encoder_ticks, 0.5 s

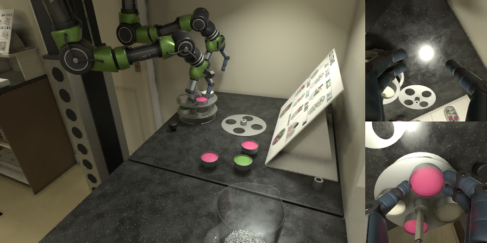R joints -37 1 96 17 -61 153, 426 69 966, 0 -2 -100, -49 -87 1, 45, tips 0 -31 145, 12 33 147, -12 30 147. L joints 6 -15 119 -25 -72 -141, 410 301 1013, 0 0 -100, 71 70 0, 59, tips 0 39 145, 12 -37 146, -12 -38 146. Torso joints 820. Base. Camera 771 -762 1353, -41 78 -48, 90 43 -7
1629,2054,3144,2236,1356,3783,45,0,-31,145,12,33,147,-12,30,147,2119,1875,3405,1768,1224,445,59,0,39,145,12,-37,146,-12,-38,146,820,0,0,2048

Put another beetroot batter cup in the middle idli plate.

1629,2053,3142,2236,1358,3783,60,0,-40,145,12,41,147,-12,39,147,2119,1875,3405,1768,1224,445,60,0,39,145,12,-38,146,-12,-38,146,820,0,0,2048
